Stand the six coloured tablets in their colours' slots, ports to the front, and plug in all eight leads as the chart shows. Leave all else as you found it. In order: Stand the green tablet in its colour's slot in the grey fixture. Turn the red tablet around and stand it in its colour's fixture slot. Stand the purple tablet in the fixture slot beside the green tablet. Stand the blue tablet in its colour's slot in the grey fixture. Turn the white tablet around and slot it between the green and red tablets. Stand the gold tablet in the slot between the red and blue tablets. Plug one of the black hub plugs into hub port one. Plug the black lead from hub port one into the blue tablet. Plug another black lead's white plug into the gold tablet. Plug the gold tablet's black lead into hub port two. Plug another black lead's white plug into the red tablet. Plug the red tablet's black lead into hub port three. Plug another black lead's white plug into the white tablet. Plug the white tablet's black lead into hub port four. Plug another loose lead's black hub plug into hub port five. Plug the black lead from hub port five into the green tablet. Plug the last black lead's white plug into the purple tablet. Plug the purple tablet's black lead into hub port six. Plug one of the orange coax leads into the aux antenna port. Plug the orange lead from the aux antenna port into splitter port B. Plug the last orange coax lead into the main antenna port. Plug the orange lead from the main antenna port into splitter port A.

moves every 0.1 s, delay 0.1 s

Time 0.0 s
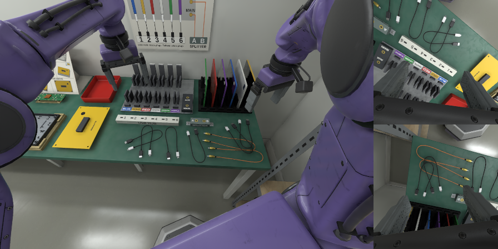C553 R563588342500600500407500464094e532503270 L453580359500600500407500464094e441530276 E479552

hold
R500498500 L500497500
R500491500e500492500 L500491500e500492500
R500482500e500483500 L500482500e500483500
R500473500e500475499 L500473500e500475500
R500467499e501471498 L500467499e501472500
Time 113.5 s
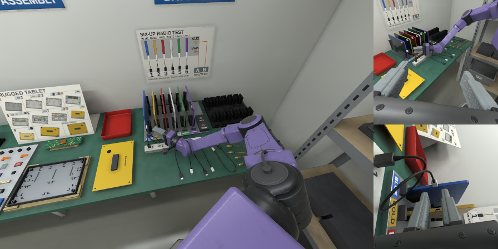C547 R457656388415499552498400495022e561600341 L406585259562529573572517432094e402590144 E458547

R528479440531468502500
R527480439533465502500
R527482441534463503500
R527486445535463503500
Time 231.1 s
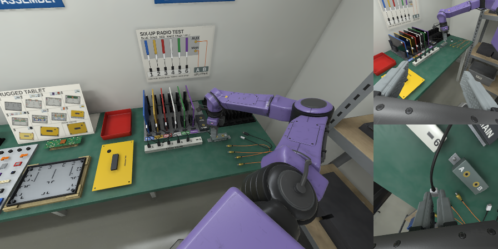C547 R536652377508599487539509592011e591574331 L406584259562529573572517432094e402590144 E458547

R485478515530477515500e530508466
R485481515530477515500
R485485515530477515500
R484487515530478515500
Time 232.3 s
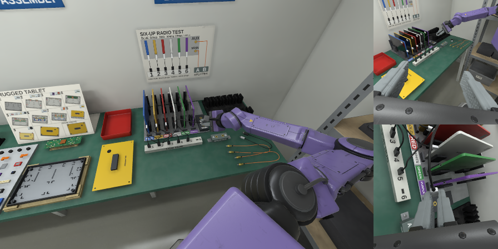C547 R521640389446562557489428568011e609585303 L406584259562529573572517432094e402590144 E458547

R487493508530479514500e494467523
R488492507528481514500e489467532
R486494505527480513500e485479534
R484496503527479514500
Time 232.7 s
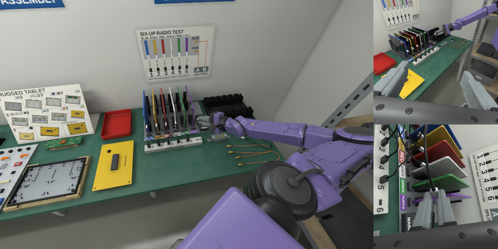C547 R517637392426535558488409540011e609577306 L406584259562529573572517433094e402590144 E458547

R481501504528478514500
R480509506529478515500
R477524509524481512500
R476542512517488507500
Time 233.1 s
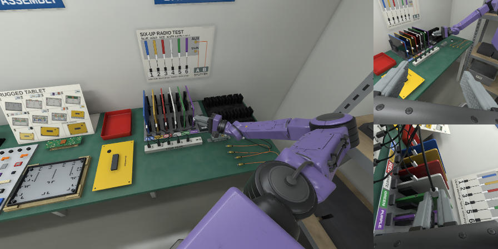C547 R511638394411507545497401510011e601577319 L406584259562529573572517433094e402590144 E458547

R475551515509494503500
R475551517
R478539518
R481525518
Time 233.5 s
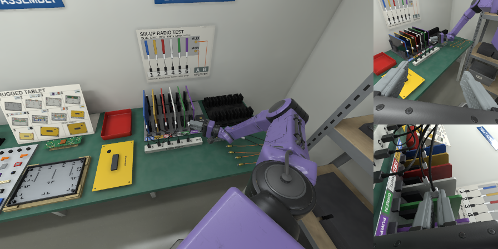C547 R503654399407498538501400499012e576583340 L406585259562529573572517433094e402590143 E458547

R487513515
R492505510500501500500
hold
hold
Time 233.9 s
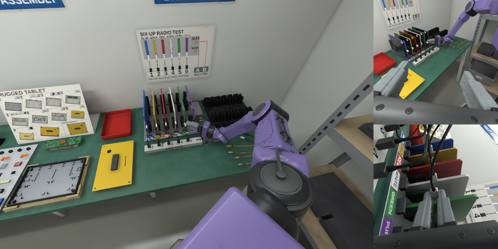C547 R500657403408498538501400499012e570586342 L406585259562529573572517433094e402590144 E458547

hold
R500500500
R500500501
R500500503500500501500
R500500505
R500499507500501501500
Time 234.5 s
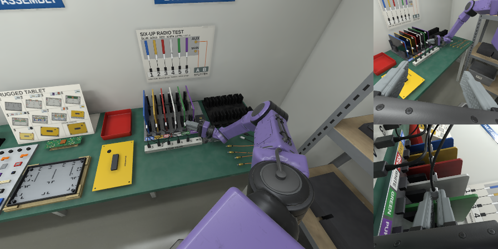C547 R500657403408498539502400499012e569587343 L406585259562529573572517433094e402590144 E458547

R500499508
R499500508
R499500507
R499500507
